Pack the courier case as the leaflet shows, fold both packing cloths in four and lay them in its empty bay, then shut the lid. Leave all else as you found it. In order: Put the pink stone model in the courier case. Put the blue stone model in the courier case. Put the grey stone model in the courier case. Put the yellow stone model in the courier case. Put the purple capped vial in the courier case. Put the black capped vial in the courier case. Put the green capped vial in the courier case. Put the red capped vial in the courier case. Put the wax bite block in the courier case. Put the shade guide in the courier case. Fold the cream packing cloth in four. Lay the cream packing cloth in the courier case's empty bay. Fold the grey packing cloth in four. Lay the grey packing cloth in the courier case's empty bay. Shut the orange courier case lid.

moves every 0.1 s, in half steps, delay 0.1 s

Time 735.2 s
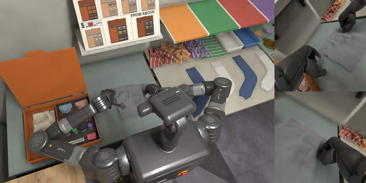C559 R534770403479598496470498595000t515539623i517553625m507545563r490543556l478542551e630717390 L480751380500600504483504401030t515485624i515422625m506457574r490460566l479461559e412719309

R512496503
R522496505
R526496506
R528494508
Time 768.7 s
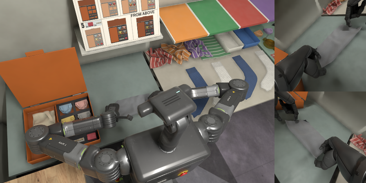C559 R543765385485597482432503574028t515517624i515576626m506543574r490540566l478540559e645708381 L489765366510600500501500400028t515483624i515423625m507456574r490460566l478461560e410710311

R502474504494500498500 L507478511496524504500e499468512
R504472506 L515480513500530502500e501472512
R511472513502494500500 L517482515504534502500e503478510
R521470517506488502500 L517484515504534502500
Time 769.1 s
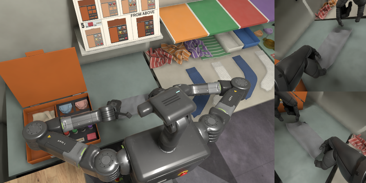C559 R543760386487597479432506573028t515517624i515576626m506543574r490540566l478540559e645705382 L491761369507600497483498402028t515483624i515423625m507456574r490460566l478461560e410704314

R525468520508486503500 L519484515504536502500
R525468520508486503500 L519484513504536502500
R525470520508486503500 L515484513504534502500
R525468518510486503500 L515484513504534500500
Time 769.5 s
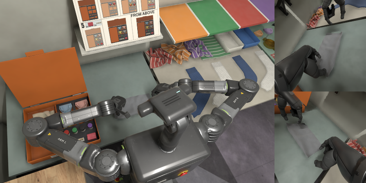C559 R549753391487598483425501566028t515517624i515576626m506543574r490540566l478540559e651700376 L495758372504600498457500409028t515483624i515423625m507456574r490460566l478461560e410700316

R523468518510486505500 L515486515504534500500
R523470518508486505500 L517486515504536502500
R525470520508486503500 L517484515504536502500e511474523
R525468520510486503500 L517484515504534502500e511474523
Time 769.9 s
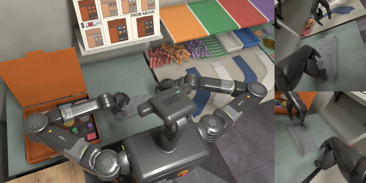C559 R554747395486598488419495558028t515517624i515576626m506543574r490540566l478540559e656697370 L498755375503600500435501424028t515483624i515423625m507456574r490460566l478461560e412696319

R523468518510486503500 L517482517504534502500
R519470517508488503500 L515482515504532500500
R511480511504492502500 L509488509504520500500
hold
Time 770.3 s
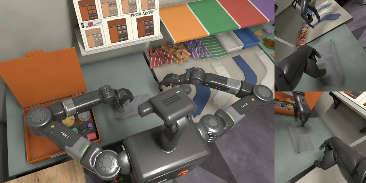C559 R558741400485599493414490549028t515517624i515576626m506543574r490540566l478540559e660695365 L501751379502600502419502441028t515483624i515423625m507456574r490460566l478461560e414692324

hold
hold
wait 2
R498500496 L496500496
hold
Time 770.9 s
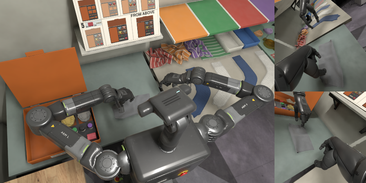C559 R559741400484599493413490549028t515517624i515576626m506543574r490540566l478540559e660695364 L502751379501600502419503442028t515483624i515423625m507456574r490460566l478461560e414692325

hold
hold
R498498500 Li500499501
Lt500507501i501491501m499499511r500501505l501500501
Lt500517501i503481501m498491532r500499525l502503513
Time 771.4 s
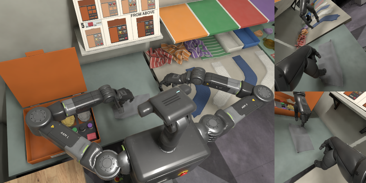C559 R558741400484599493413490549028t515517624i515576626m506543574r490540566l478540559e660695364 L501751379501600502419503442028t515483624i515423625m507456574r490460566l478461560e414692324

Lt500525500i505478500m498462547r497474550l499491538
Lt501523498i505480498m498441539r497440550l493460547
Lm499447519r496440531l491435530
Lm500473503r500456507l494444506
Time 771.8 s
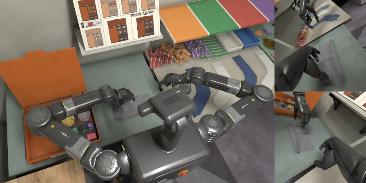C559 R558741400484599493413490549028t515517624i515576626m506543574r490540566l478540559e660695364 L501752379501600502419503442079t515507625i519399626m504425622r487439615l478454597e414692324

Lm500489499l499472495
Lr501492498l501492496
L504506500500504500500t500495501i500505501m500506500r501505499l501516505
L512518503500510500500t500489501i500511501m500512500r500511499l500509504
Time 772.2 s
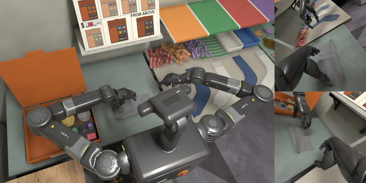C559 R558741400484599493413490549028t515517624i515576626m506543574r490540566l478540559e660695364 L501751379501600502419503442096t515512623i521395624m504395625r487395622l472398604e414692324

L520528507498514500500t500485501i500512501m500512500r500512500l500510503
L521530509498516500500t500487500i501511500m500512500r500512500l499506500
L519530509500516500500t499488500i501511500m500512500r500513500l499507499
L519530509502516500500t499487500i500511500m500512500r500512500
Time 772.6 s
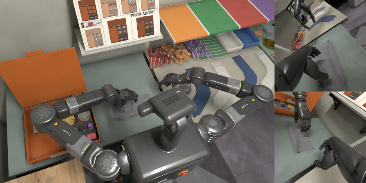C559 R558741400484599493413490549028t515517624i515576626m506543574r490540566l478540559e660695364 L505757380501600501414502449075t516498624i521408626m504408625r487408622l473415610e417695329

L519530509502514500500t500494500i500511500m500510500r500505500l500500499
L520530507500516500500t500496500i500504500m500505500r500505500l500499500e520514525
L516528507500514500500t500497500i500504500m500503500
L512524507500510500500t500498500i500501500l500501500
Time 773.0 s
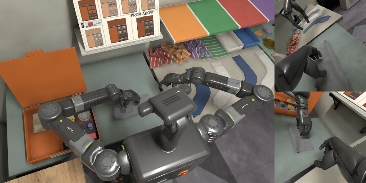C559 R558741400484599493413490549028t515517624i515576626m506543574r490540566l478540559e660695364 L509764382501600501408502460052t515488624i521420626m504421625r487418622l472419609e421699334

L508520505500506500500t501492499i500505499m500502499
L502514500t500499500i500501500m500501500
L500510498t500492500i500504500m500502500
L498510498t500502500i500499500m500500501
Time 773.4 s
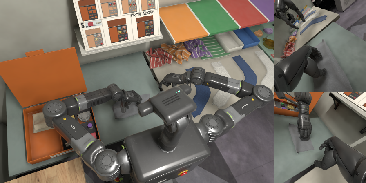C559 R558741400484599493413490549028t515517624i515576626m506543574r490540566l478540559e660695364 L511768384501600501406501465044t515482624i521424625m504423625r487421621l472420609e424702337

L500510498i500499500
L500508498t500504500m500499500
L500508498
L498508498
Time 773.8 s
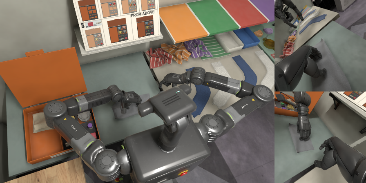C559 R558741400484599493413490549028t515517624i515576626m506543574r490540566l478540559e660695364 L511771384501600501406502465046t515484624i521423625m504423626r487421621l472420609e424703337

L498508498
hold
R498498498
hold
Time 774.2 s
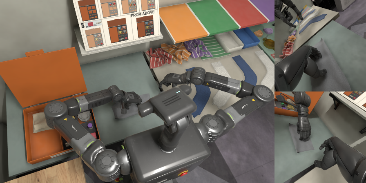C559 R559741400484599493413490549028t515517624i515576626m506543574r490540566l478540559e660695364 L512771384501600501406501465047t515485624i521423625m504422625r487421621l472420609e424703337

Lt500499501
Lt500495500i500505500m500505500r500505500l500505500
hold
Lt500495500i500505500m500505500r500505500l500505500
Li500505500m500505500r500505500l500505500
hold
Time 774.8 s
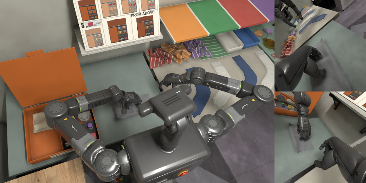C559 R558741400484599493413490549028t515517624i515576626m506543574r490540566l478540559e660695364 L512771384501600501406501465041t515483624i521427625m504427625r487426622l472424609e424703337

Lt500495500
hold
Lt500494500
Lt500489500i500505500m500505500r500505500l500505500
Lt500487500
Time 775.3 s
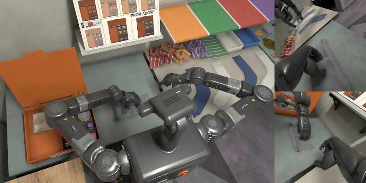C559 R558741400484599493413490549028t515517624i515576626m506543574r490540566l478540559e660695364 L512771384501600501406501465036t515482624i521430626m504431625r487430622l472428609e424703337

Lt500488500i500506500m500505500r500505500l500505500
Lt501494500i500505500m500505500r500505500l501504500
Lt501498500i500502500m500501500r500505500l501505500
Lt501491497i500505498m500503499r500507500l500507500
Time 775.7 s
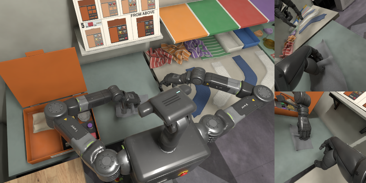C559 R558741400484599493413490549028t515517624i515576626m506543574r490540566l478540559e660695364 L512771384501600501406501465020t514471625i521436626m504436625r487436622l472434609e424703337

Lt502484495i500508497m500504498r500506500
Lt502480494i499510497m500505498
Lt502486496
L498504498
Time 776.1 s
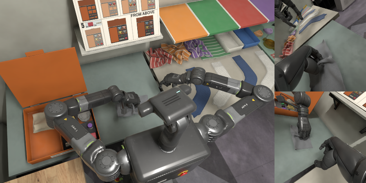C559 R558741400484599493413490549028t515517624i515576626m506543574r490540566l478540559e660695364 L512772384501600501406501465007t515463622i521441624m504440624r487443622l472441609e424704337

Lm500502500r500501500l501501500
Lt502490496i500507498m500503500r500502500l501502500
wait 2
L496504498500500500500i500507498r500502500l500501500
Lt502489496m500503499
hold
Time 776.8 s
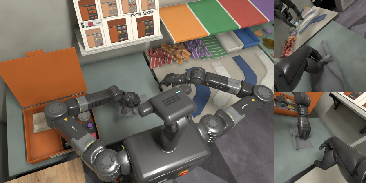C559 R559741400484599493413490549028t515517624i515576626m506543574r490540566l478540559e660695364 L512772384502600502406502465002t515460622i520443624m504442624r487444622l473443609e424704337

Li500508497r500502499l500501500
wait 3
L496502498
L496500498
L496498498
L498496498
L498494498
L498492500
